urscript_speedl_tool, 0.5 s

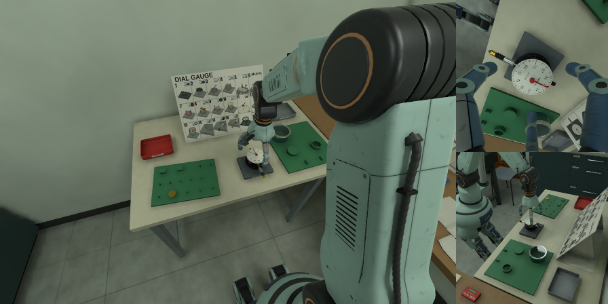R 115 540 463, 0 100 0, -27 0 96, 116, tips 0 -67 147, 57 33 147, -57 33 147. Base. Head -17 50. Camera 649, 0 77 64, 100 0 0

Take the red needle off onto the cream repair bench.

speedl(in_tool([0.002, 0.000, 0.011, 0.00, 0.00, 0.00]), a=5)
rq_move(114)
set_thumb([0.000, 0.025, 0.001])
set_index([-0.032, -0.019, -0.003])
set_middle([0.031, -0.019, -0.003])
set_base([0.000, 0.000, 0.000])
set_head([0.00, 0.00])
